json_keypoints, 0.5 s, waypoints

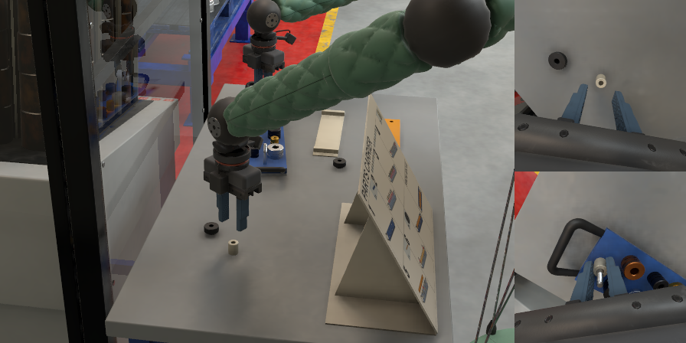R 799 -314 43, 0 0 -100, -80 61 0, 19. L 775 402 76, 0 0 -100, -80 61 0, 39. Base. Camera 564 1798 939, 10 -87 -47, -99 -12 1
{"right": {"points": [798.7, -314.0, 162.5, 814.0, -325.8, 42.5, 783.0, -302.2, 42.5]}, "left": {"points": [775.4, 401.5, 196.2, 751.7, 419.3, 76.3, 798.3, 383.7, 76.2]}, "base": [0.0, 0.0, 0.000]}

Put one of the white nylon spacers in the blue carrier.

{"right": {"points": [798.3, -313.9, 161.4, 810.9, -323.7, 41.4, 785.6, -304.4, 41.4]}, "left": {"points": [774.9, 402.2, 141.2, 751.2, 420.0, 21.3, 797.8, 384.4, 21.2]}}
